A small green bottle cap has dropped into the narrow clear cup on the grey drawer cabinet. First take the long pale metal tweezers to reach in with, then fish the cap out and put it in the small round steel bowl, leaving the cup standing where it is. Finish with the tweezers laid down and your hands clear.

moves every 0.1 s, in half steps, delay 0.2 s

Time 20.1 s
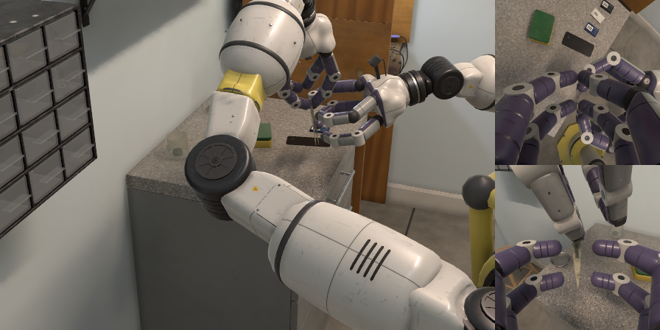C529 R539687642406526480479500598044t529465711i529535710m471535710r471465710e733688680 L534669647515590541595475520000t529511734i529487735m471486735r471513735e489656517

R554482508501498498500 L486500496
R562476509499496496500 L468500495
R568464500501490490500 L451500499499496502500
R566458493500486485500 L441500505499492504500
R563458490500486484500 L428504514500488508500
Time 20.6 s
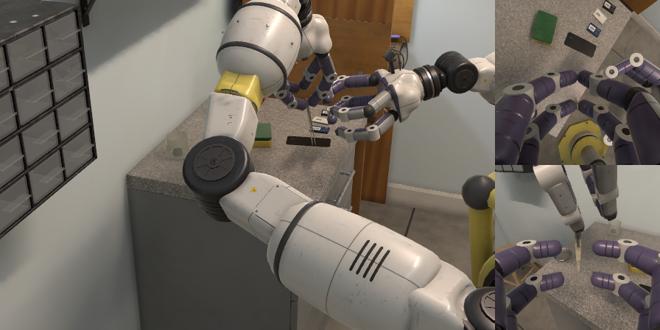C529 R552683644406528479478501598044t529465711i529535710m471535710r471465710e746684678 L530669646515590541595475520000t529511734i529487735m471486735r471513735e487656516

R556460491500486485500 L416504519499484510500e502490501
R550462493499486487500 L409504523501482513500
R545468494499488487500 L404504526501480513500
R539474494501490488500 L401506527502480515500
R533476494501490490500 L401504527502480515500
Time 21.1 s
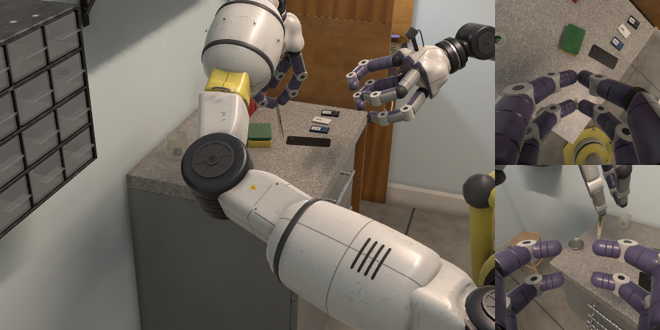C529 R568673641413538469468504595044t529465711i529535710m471535710r471465710e753678677 L509670651504591542593482532000t529511734i529487735m471486735r471513735e488653516

R518484496 L404502526502480515500
L404502526502480515500
R498500499 L406504526504482516500
R500500500 L406502524505482514500
L415500522505484514500
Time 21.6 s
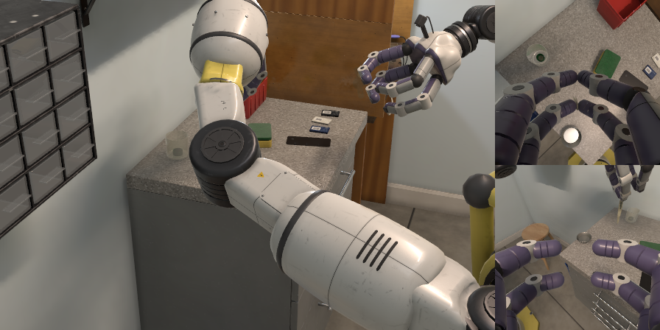C529 R573670640417543465464505593044t529465711i529535710m471535710r471465710e753676677 L482671658488591541588491547000t529511734i529487735m471486735r471513735e492647519

L423500523503486513500
L433500519503488511500
L439498519503488511500
L446498514503490511500
L455500515504492509500
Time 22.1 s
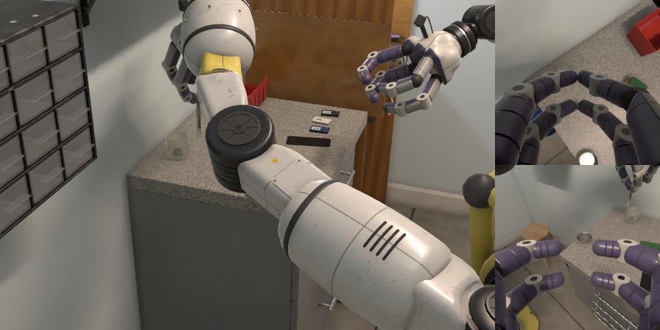C529 R573669640417543465464505593044t529465711i529535710m471535710r471465710e753676677 L459672664476589539582497557000t529511734i529487735m471486735r471513735e499643524

L462500510502492507500
L469500508502494507500
L485498508
hold
L499498502
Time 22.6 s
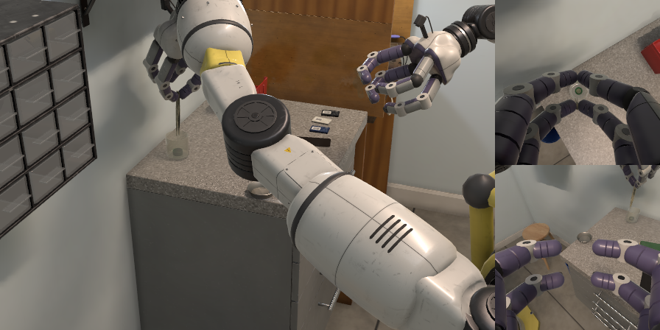C529 R573670640417543465464505593044t529465711i529535710m471535710r471465710e753676677 L451672666471588539579499561000t529511734i529487735m471486735r471513735e504641528

hold
hold
L500500500
hold
hold
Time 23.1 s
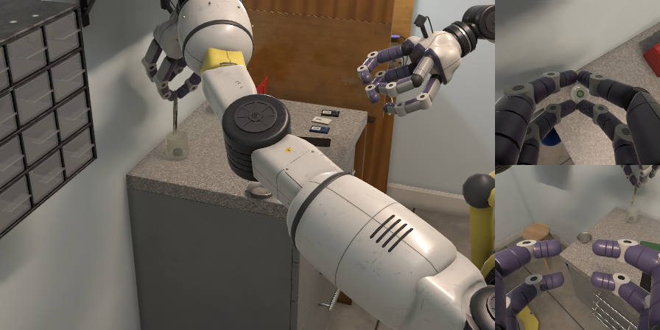C529 R573669640417543465464505593044t529465711i529535710m471535710r471465710e753676677 L450672667470587539579500562000t529511734i529487735m471486735r471513735e503642528

hold
L499514504
L496528505
L495540509
L495540509
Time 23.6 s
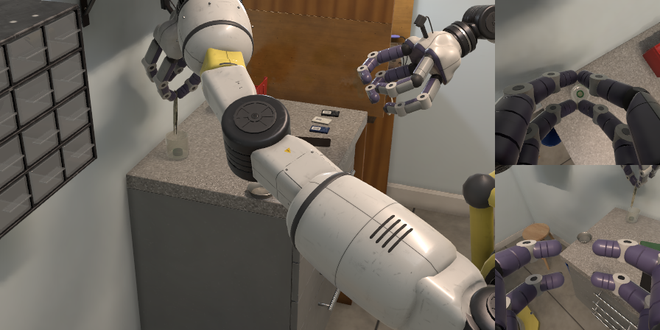C529 R573669640417543465464505593044t529465711i529535710m471535710r471465710e753676677 L450674667470587539579500561000t529511734i529487735m471486735r471513735e503643528

L496534507
L496528505
L496524505
L499518504
L499510502
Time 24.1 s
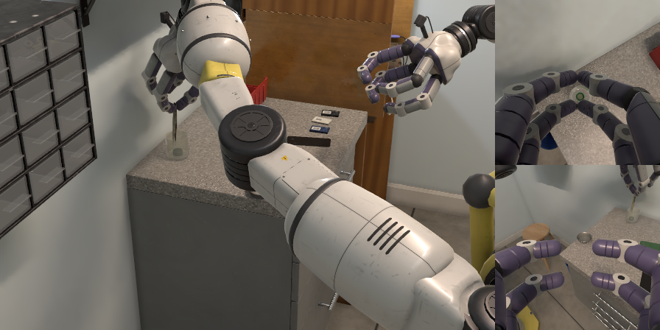C529 R573669640417543465464505593044t529465711i529535710m471535710r471465710e753676677 L449682669470587539579500562000t529511734i529487735m471486735r471513735e502648528

hold
hold
hold
hold
hold
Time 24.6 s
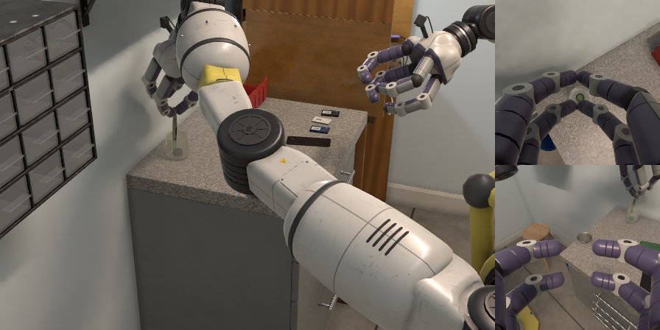C529 R573669640417543465464505593044t529465711i529535710m471535710r471465710e753676677 L449684669470587539579500561000t529511734i529487735m471486735r471513735e501648528

hold
L499504502
L499510502
L499516502
L498518499
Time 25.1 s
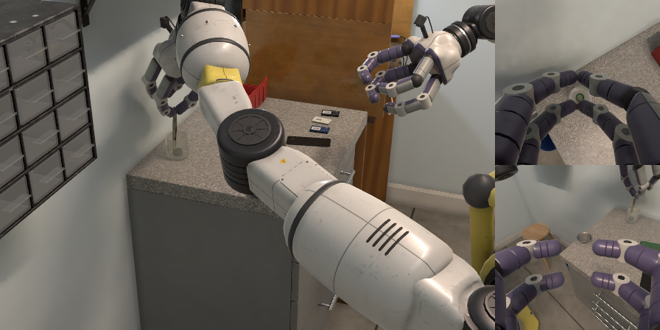C529 R573669640417543465464505593044t529465711i529535710m471535710r471465710e753676677 L449684670470587539579500561000t529511734i529487735m471486735r471513735e501649528

L498512499
hold
hold
hold
hold
